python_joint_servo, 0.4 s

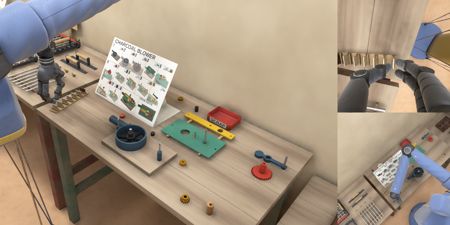R joints 101 -12 -114 119 -62 -3 19, 400 227 73, 0 0 -100, -94 -33 0, 8, tips 0 -17 176, 15 13 178, -15 14 178. Torso joints 760. Base. Camera -59 -1086 889, 55 62 -56, 76 -65 4
arm.servo_j([1.763, -0.208, -1.988, 2.074, -1.080, -0.051, 0.326])
arm.gripper.move(0.008)
arm.move_thumb(0.000, -0.017, 0.176)
arm.move_index(0.015, 0.013, 0.178)
arm.move_middle(-0.015, 0.014, 0.178)
torso.move(0.760)
base.move(0.000, 0.000, 0.000)

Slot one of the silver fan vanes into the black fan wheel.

arm.servo_j([1.760, -0.208, -1.991, 2.073, -1.079, -0.054, 0.325])
arm.move_thumb(0.000, -0.016, 0.177)
arm.move_index(0.015, 0.015, 0.178)
arm.move_middle(-0.015, 0.015, 0.178)
